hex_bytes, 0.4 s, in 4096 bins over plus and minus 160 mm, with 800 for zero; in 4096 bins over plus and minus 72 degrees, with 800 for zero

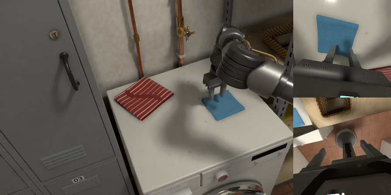R 628 548 784, 0 100 0, 94 0 33, 110. L 177 862 823, -4 100 -1, -93 -4 -35, 38. Camera 918, -9 71 70, 99 13 0

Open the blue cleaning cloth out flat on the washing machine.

8008008008008008000007A190175C7C67FA802A6F
